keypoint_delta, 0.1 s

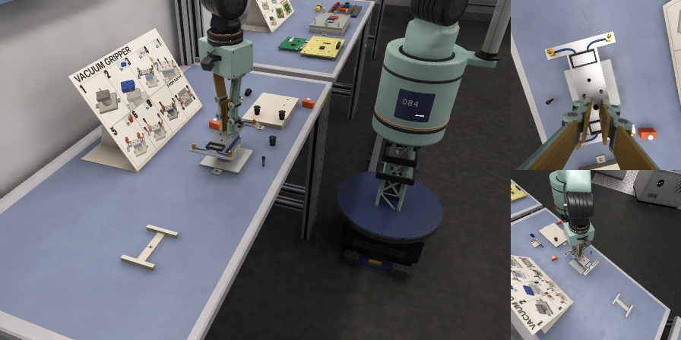R -75 576 1006, 0 100 0, -73 -1 68, 16. Base. Camera 682, 0 59 81, 100 0 0

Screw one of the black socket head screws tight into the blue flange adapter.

R500498500507501497493501503 B500500500
